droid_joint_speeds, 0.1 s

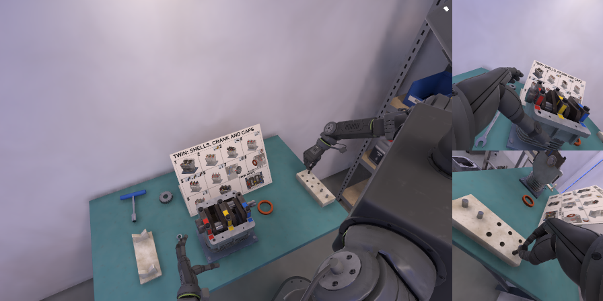R joints 9 54 -38 53 118 -55 -111, 357 -435 78, -1 0 -100, 39 92 0, 2, tips 13 29 104, 13 50 105, 5 36 57, -8 34 51, -17 33 47. L joints 37 62 -97 89 56 42 67, 416 204 227, 13 -92 -36, -98 -7 -20, 81, tips 12 25 95, 18 -104 95, 3 -104 96, -10 -104 93, -24 -101 75. Torso joints 937. Base. Camera 138 363 976, 48 -50 -72, -75 -66 -4

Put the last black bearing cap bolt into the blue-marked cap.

[0.00, 0.14, -0.14, 0.20, 0.13, 0.10, 0.09, 1.00, 0.000, 0.000, 0.000, 0.000, 0.000, 0.000, 0.000, 0.000, 0.000, 0.000, 0.000, 0.000, 0.000, 0.000, 0.000, 0.01, 0.02, 0.00, 0.03, 0.00, -0.01, 0.00, 0.00, 0.000, 0.000, 0.000, 0.000, 0.000, 0.000, 0.000, 0.000, 0.000, 0.000, 0.000, 0.000, 0.000, 0.000, 0.000, -0.008, 0.000, 0.000, 0.00]
